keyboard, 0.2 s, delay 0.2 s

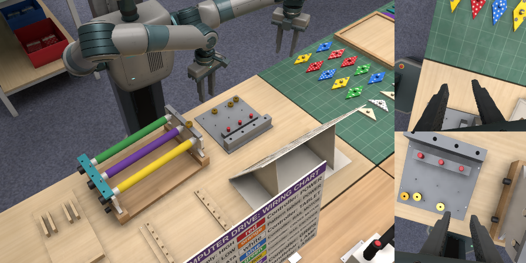R -15 888 931, 0 100 0, -72 0 -69, 38. L 304 843 1122, 0 100 0, 86 0 -51, 45. Base. Camera 1902, -4 76 65, 100 6 0

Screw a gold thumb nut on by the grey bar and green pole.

R> d4 f7 w11 q8
